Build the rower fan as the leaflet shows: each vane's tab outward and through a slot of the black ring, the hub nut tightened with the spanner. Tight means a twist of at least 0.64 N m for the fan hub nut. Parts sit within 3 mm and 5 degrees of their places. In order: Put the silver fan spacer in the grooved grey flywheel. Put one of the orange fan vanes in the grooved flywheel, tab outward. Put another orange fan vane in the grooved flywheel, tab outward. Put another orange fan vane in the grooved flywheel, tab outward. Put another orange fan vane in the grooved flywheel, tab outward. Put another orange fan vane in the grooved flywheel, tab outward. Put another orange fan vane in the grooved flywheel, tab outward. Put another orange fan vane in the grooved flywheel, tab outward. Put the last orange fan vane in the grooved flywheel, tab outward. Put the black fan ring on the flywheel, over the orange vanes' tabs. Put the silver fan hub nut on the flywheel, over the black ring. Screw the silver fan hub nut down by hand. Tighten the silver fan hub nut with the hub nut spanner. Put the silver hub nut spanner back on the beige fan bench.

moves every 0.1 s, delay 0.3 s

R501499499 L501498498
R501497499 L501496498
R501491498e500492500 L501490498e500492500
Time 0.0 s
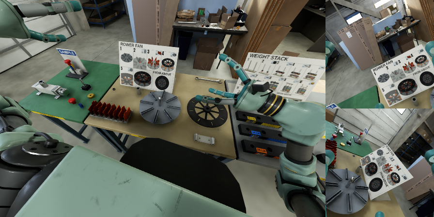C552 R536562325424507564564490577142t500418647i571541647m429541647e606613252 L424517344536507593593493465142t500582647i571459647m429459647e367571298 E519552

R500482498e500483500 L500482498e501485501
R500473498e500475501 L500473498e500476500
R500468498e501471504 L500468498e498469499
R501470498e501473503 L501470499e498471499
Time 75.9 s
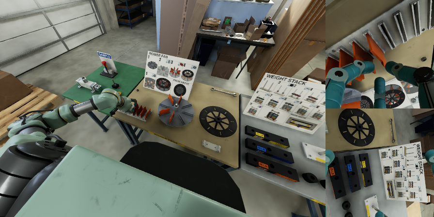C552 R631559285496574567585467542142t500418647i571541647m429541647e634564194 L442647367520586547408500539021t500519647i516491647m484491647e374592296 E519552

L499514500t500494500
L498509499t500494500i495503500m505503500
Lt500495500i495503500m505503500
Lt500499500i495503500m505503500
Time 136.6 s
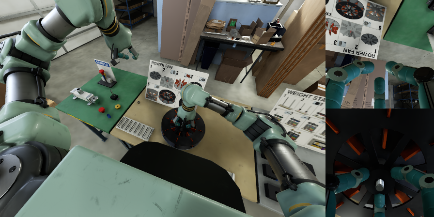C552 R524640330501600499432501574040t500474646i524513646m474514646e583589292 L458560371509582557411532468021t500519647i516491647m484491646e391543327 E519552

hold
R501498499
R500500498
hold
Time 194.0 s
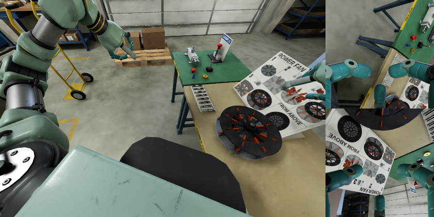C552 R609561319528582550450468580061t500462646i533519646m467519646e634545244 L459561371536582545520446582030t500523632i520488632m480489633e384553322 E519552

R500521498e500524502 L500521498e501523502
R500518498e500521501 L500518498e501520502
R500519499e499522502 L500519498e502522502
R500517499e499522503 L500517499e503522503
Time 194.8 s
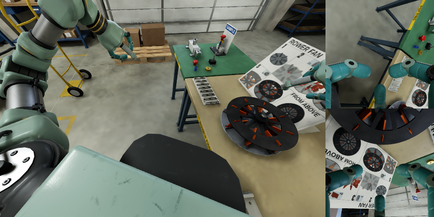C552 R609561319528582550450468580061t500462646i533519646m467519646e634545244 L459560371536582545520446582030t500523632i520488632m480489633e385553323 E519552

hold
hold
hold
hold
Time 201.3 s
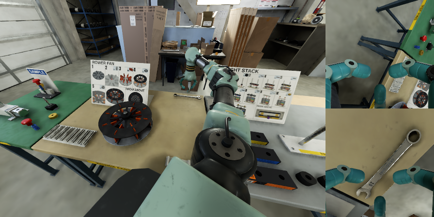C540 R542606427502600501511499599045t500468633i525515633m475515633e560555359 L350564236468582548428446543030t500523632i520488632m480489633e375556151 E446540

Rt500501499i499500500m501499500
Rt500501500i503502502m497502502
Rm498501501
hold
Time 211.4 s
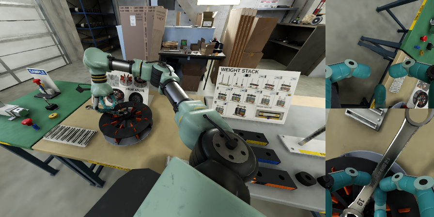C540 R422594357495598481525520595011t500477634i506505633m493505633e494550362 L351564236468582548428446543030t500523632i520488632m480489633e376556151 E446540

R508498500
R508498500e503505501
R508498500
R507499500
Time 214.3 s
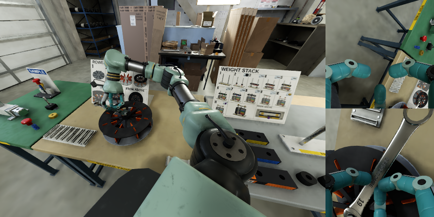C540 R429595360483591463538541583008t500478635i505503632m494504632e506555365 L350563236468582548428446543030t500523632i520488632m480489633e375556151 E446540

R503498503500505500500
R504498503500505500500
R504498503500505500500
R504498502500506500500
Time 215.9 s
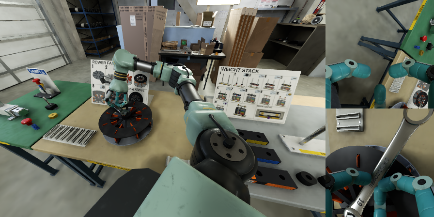C540 R432595365473591470560541569008t500478635i505503632m494504632e515555367 L350563236468582548428446543030t500523632i520488632m480489633e375556151 E446540

R504498502500505500500
R504498502500506500500
R504498502500506500500
R504499502500506500500
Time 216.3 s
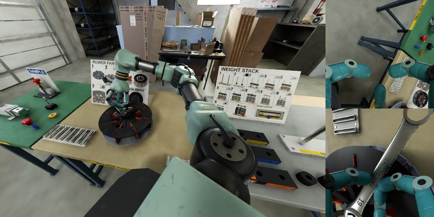C540 R433595366471591472565540565008t500478635i505503632m494504632e518554367 L350563236468582548428446543030t500523632i520488632m480489633e375556151 E446540

R504499502500505500500
R504498501500505500500
R504498501500505500500
R505498501500506500500
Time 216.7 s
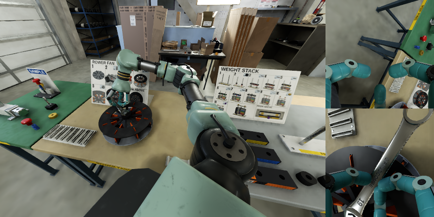C540 R434595367469591474569540560008t500478635i505503632m494504632e520554367 L350563236468582548428446543030t500523632i520488632m480489633e375556151 E446540

R505498502500506500500
R505498502500506500500
R504498502500506500500
R504498503500507500500e504496500
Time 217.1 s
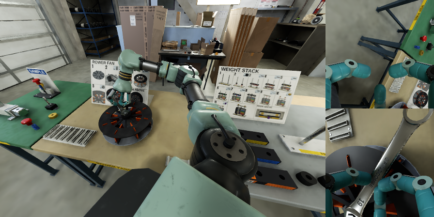C540 R435595368468591476573540555008t500478635i505503632m494504632e522554367 L350563236468582548428446543030t500523632i520488632m480489633e375556151 E446540

R504498504500507500500e506488499
R503498503500506501500e507485499
hold
hold
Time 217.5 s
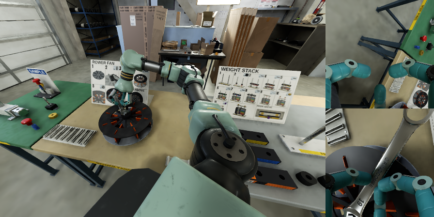C540 R437595369466592478577540549008t500478635i505503632m494504632e525554367 L350564236468582548428446543030t500523632i520488632m480489633e375556151 E446540

hold
hold
hold
hold
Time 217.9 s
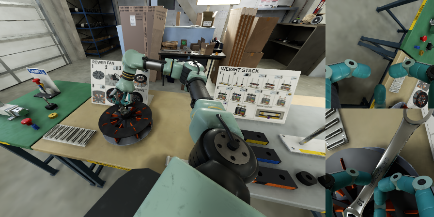C540 R437595370464591480580541545008t500478635i505503632m494504632e527550367 L350563236468582548428446543030t500523632i520488632m480489633e375556151 E446540

hold
R500498499
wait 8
R499498501
R498498502
R496498504
R494498505501501500500
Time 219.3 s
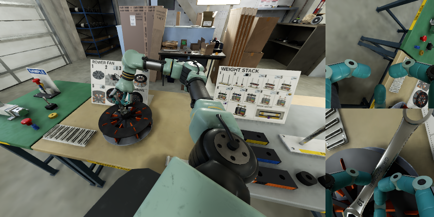C540 R437595370464591480579541545008t500478635i505503632m494504632e527550367 L350563236468582548428446543030t500523632i520488632m480489633e375556151 E446540

R492497507
R491497506501500499500
R491496502501496499500
R491496497500491500500
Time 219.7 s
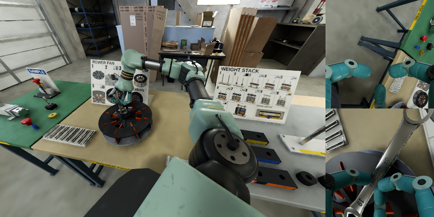C540 R436594372464591480580541545008t500478635i505503632m494504632e525550367 L350563236468582548428446543030t500523632i520488632m480489633e375556151 E446540

R489495492500486501500
R487496489500483500500
R485497487501481500500
R486497486500480500500
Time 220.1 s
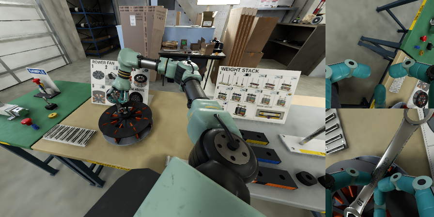C540 R432594373466592480578540549008t500478635i505503632m494504632e520549367 L350563236468582548428446543030t500523632i520488632m480489633e375556151 E446540

R487498485500480500500
R489498484500480500500
R490498483500480500500
R491497483500480500500
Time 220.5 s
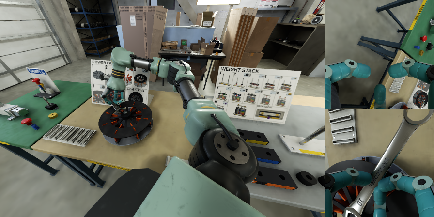C540 R426593368472592471562540567008t500478635i505503632m494504632e509549366 L350563236468582548428446543030t500523632i520488632m480489633e375556151 E446540

R492498482500481500500
R493499481500481500500
R494499481500480500500
R496499481500480500500
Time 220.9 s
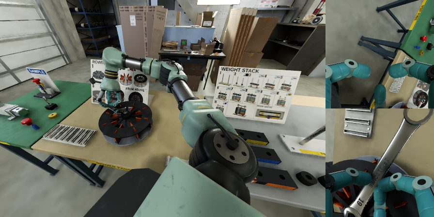C540 R423593362480592466546540580008t500478635i505503632m494504632e503549364 L350563236468582548428446543030t500523632i520488632m480489633e375556151 E446540

R498499481500480501500
R499500480500481500500
R500500482500483500500
R501500485500486500500
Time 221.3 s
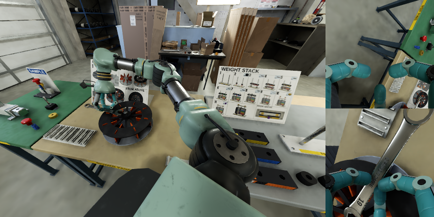C540 R421593356489592462524540589008t500478635i505503632m494504632e495549362 L351563236468582548428446543030t500523632i520488632m480489633e376556151 E446540

R501500491500491500500
R501499496
hold
hold
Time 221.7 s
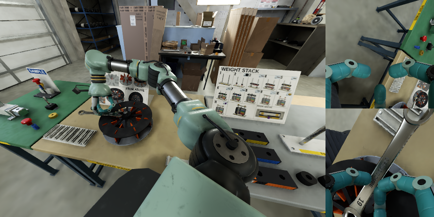C540 R420594349498592460504540592008t500478635i505503632m494504632e491549361 L351563236468582548428446543030t500523632i520488632m480489633e376556151 E446540

hold
hold
hold
R502498500
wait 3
R502499500
R503500500497499500500
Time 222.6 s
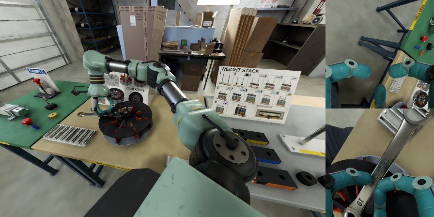C540 R420594348499592460501540592008t500478635i505503632m494504632e490549361 L351563236468582548428446543030t500523632i520488632m480489633e376556151 E446540

R504501500495498501500
R505500500
R507500501498499500500
R507499501
R508499502
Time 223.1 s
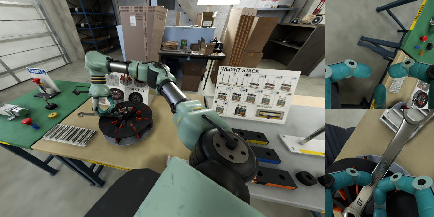C540 R421595348499590457499543590008t500478635i505503632m494504632e491550361 L351563236468582548428446543030t500523632i520488632m480489633e376556151 E446540

R508498502
R502498500
hold
hold
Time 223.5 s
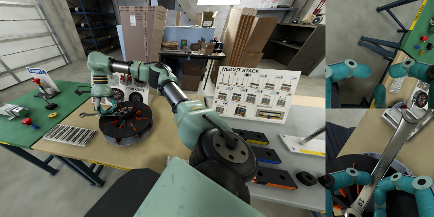C540 R423595349500590456499544590008t500478635i506503632m495504632e492550361 L351563236468582548428446543030t500523632i520488632m480489633e376556151 E446540

hold
hold
hold
R501499499
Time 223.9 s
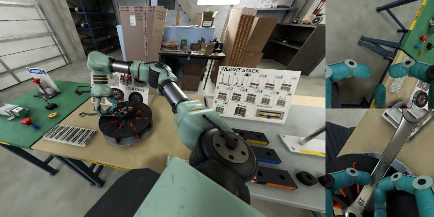C540 R423595349500590456499544590008t500478635i506503632m495504632e492550361 L351563236468582548428446543030t500523632i520488632m480489633e376556151 E446540

R500498499
R498498498
R498497499499502500500
R498498501498504499500
R500498506498509499500
R501498511499512500500
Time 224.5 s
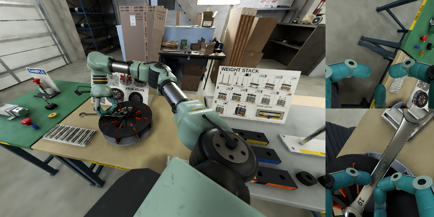C540 R422595349500590456499544590008t500478635i506503632m495504632e491550361 L351563236468582548428446543030t500523632i520488632m480489633e376556151 E446540

R503498515500516500500
R504498516500517500500
R505498515500516500500
R505498512500514501500
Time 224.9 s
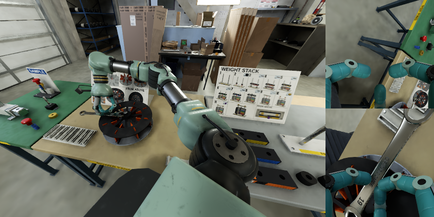C540 R422595350497589454507546589008t500478635i506503632m495504632e492550361 L351563236468582548428446543030t500523632i520488632m480489633e376556151 E446540

R504498507500509501500
hold
hold
hold
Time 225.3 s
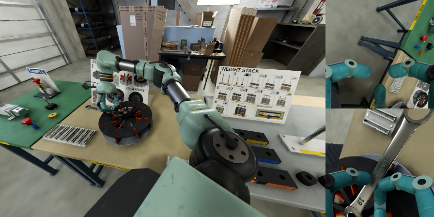C540 R422594357487589456527546585008t500478635i506503632m495504632e499550363 L351563236468582548428446543030t500523632i520488632m480489633e375556151 E446540

R501499499501499500500
R501499499501498499500
R501498499500497499500
R501498499
R503498499
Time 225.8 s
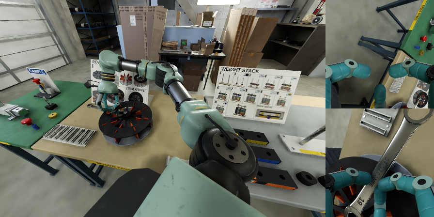C540 R423595357486589457528546584008t500478635i506503632m495504632e499550364 L350563236468582548428446543030t500523632i520488632m480489633e376556151 E446540

R504498499
R505498500
R506498500
R507498500
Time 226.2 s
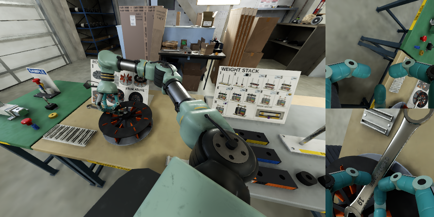C540 R423595357488589456526545585008t500478635i506503632m495504632e498550363 L351563236468582548428446543030t500523632i520488632m480489633e376556151 E446540

R507498499
R507498499
R507498499
R507498500
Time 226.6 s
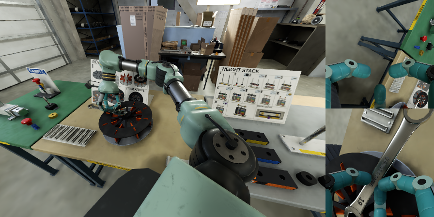C540 R425595357488589456526545585008t500478635i506503632m495504632e500550364 L351563236468582548428446543030t500523632i520488632m480489633e376556151 E446540

R506498499
R505499499
hold
hold
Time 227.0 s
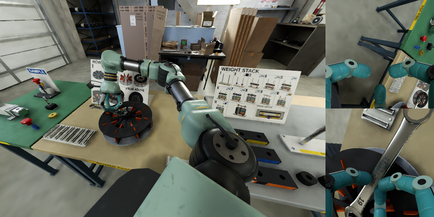C540 R427595357488589456526545585008t500478635i506503632m495504632e502550364 L351563236468582548428446543030t500523632i520488632m480489633e376556151 E446540

hold
hold
R502497501501502501500
R503497503501505502500
R503497504501507502500
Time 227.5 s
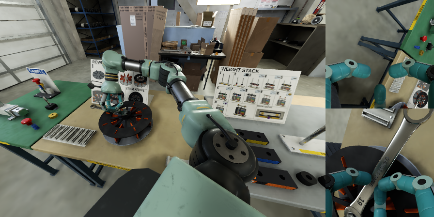C540 R427595357488589456526546585008t500478636i506503632m495504632e503550364 L350563236468582548428446543030t500523632i520488632m480489633e375556151 E446540

R504498504500507501500
R503498504500507500500
R503498504500507500500
R503498504500507500500
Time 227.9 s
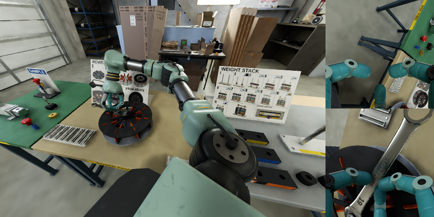C540 R428594358484589458530545584008t500478635i506503632m495504632e505551365 L350563236468582548428446543030t500523632i520488632m480489633e375556151 E446540

R504498504500507500500
R504498504500507500500
R504498504500507500500
R504498503500506500500
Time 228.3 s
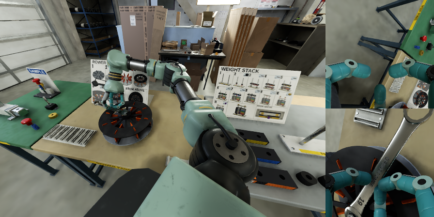C540 R429594360480589459538545581008t500478635i506503632m495504632e508551366 L350563236468582548428446543030t500523632i520488632m480489633e375556151 E446540

R503498503500505500500
R503498503500505500500
R503498503500505500500
R504498503500506500500
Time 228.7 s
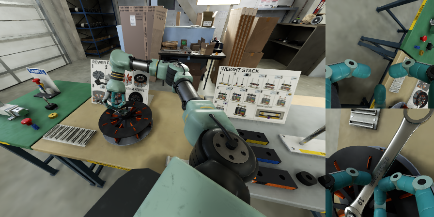C540 R430594361477589461545545577008t500478635i506503632m495504632e511551366 L350563236468582548428446543030t500523632i520488632m480489633e375556151 E446540

R504498503500506500500
R504498503500506500500
R504498502500505500500
R504498503500505500500
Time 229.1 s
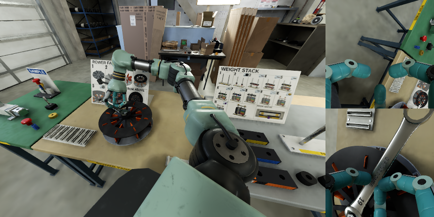C540 R430594363474589463550545574008t500478635i506503632m495504632e513551366 L350563236468582548428446543030t500523632i520488632m480489633e375556151 E446540

R504498503500505500500
R504498503500506500500
R504498502500506500500
R504498502500506500500
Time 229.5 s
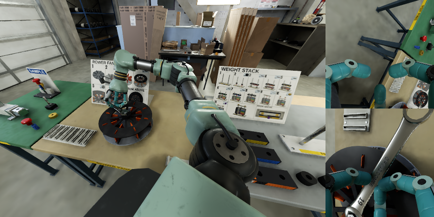C540 R431594364472589465555545571008t500478635i506503632m495504632e515551367 L350563236468582548428446543030t500523632i520488632m480489633e375556151 E446540

R504498502500505500500
R504498502500505500500
R504498502500505500500
R504498502500505500500
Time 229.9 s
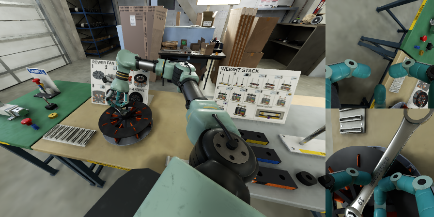C540 R432594365470589467560545566008t500478635i506503632m495504632e518551367 L350563236468582548428446543030t500523632i520488632m480489633e375556151 E446540

R504498502500506500500
R504498502500506500500
R504498502500505500500
R504498502500505500500
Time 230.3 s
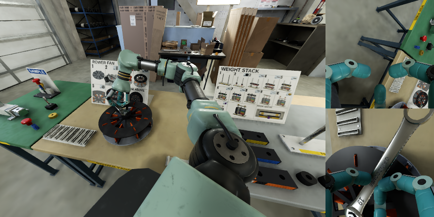C540 R433594366468589469564545562008t500478635i506503632m495504632e520550367 L350563236468582548428446543030t500523632i520488632m480489633e375556151 E446540

R504499502500505500500
R505498502500506501500
R505498501500506500500
R505498502500506500500
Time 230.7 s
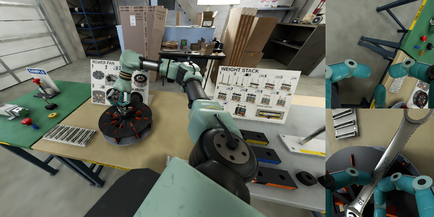C540 R435594367466589471568545558008t500478635i506503632m495504632e523550367 L350563236468582548428446543030t500523632i520488632m480489633e375556151 E446540

R504498502500506500500
R504498503500507500500
R504498503500507500500
R503498503
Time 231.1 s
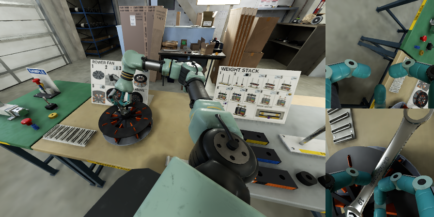C540 R436594368463589474572545552008t500478635i506503632m495504632e525550367 L350563236468582548428446543030t500523632i520488632m480489633e375556151 E446540

hold
hold
hold
R499498500
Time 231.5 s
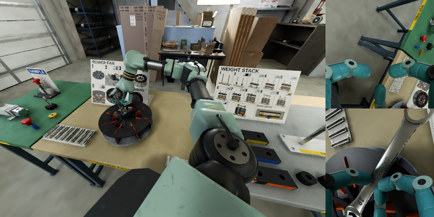C540 R437594370461589476576545547008t500478636i506503632m495504632e528550367 L350563236468582548428446543030t500523632i520488632m480489633e375556151 E446540

R498498502
R496498504
R495498505
R494499506500500499500
R493499506
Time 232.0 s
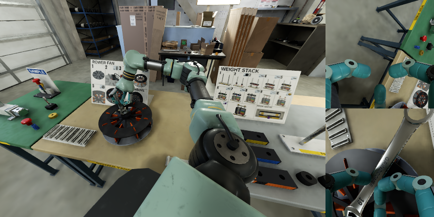C540 R436594370462589476576545547008t500478636i505503632m495504632e527550367 L350563236468582548428446543030t500523632i520488632m480489633e375556151 E446540

R492498502500496499500
R491497497500492499500
R489496492500486500500
R486496489500483500500
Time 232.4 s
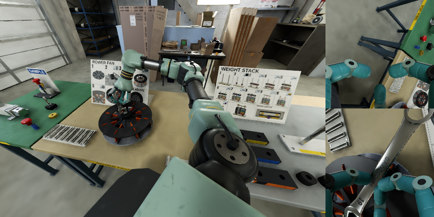C540 R434594373462590476576544547008t500478636i506503632m495504632e524550367 L350563236468582548428446543030t500523632i520488632m480489633e375556151 E446540

R486497487500481500500
R486498486500480500500
R488498485500480500500
R488497484500480500500
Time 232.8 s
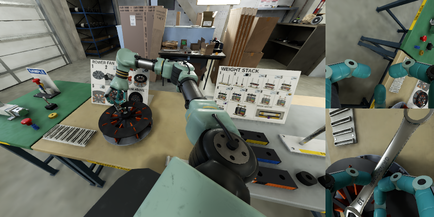C540 R429594370468590470567544560008t500478636i506503632m495504632e516550366 L350563236468582548428446543030t500523632i520488632m480489633e375556151 E446540

R490497483500480500500
R491498482500480501500
R493498482500480501500
R494498482500480500500
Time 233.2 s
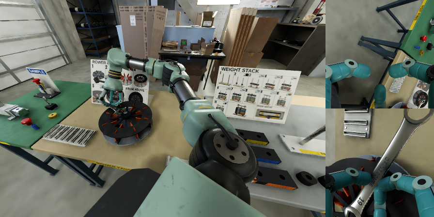C540 R425594364477590462550544575008t500478636i506503632m495504632e506550365 L350563236468582548428446543030t500523632i520488632m480489633e375556151 E446540

R496499482500480500500
R497499481500480500500
R498499481500480500500
R499499481500481500500
